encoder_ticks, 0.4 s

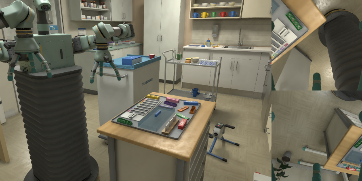R joints 104 53 -71 121 -123 143 108, 374 -256 391, 0 0 -100, 0 100 0, 142, tips 0 -82 147, 71 41 147, -71 41 147. L joints 105 27 -92 108 -111 111 -45, 444 82 318, 0 0 -100, 0 -100 0, 142, tips 0 82 147, 71 -41 147, -71 -41 147. Torso joints 370. Base. Camera 1233 -608 584, -60 73 -31, 77 64 0
3227,2652,1242,3429,654,3677,3273,142,0,-82,147,71,41,147,-71,41,147,3248,2352,1005,3273,782,3308,1535,142,0,82,147,71,-41,147,-71,-41,147,370,0,0,2048

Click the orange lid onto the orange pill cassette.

3227,2654,1240,3426,653,3675,3269,142,0,-82,147,71,41,147,-71,41,147,3248,2350,1004,3269,782,3308,1534,142,0,82,147,71,-41,147,-71,-41,147,370,2,113,1893
